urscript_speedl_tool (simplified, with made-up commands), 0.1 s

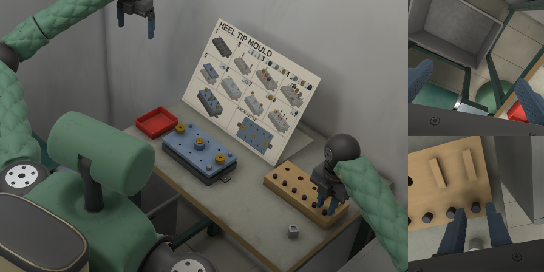R 402 1220 1111, 0 100 0, 68 0 -73, 27. L -162 1093 1755, 0 100 0, 84 0 -54, 110. Camera 1283, 4 66 75, 100 -6 0

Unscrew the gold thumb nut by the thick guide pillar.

right: speedl(in_tool([-0.021, -0.079, -0.113, 0.00, 0.00, 0.00]), a=5)
right: rq_move(194)
left: speedl(in_tool([0.000, 0.000, 0.000, 0.00, 0.00, 0.00]), a=5)
left: rq_move(0)
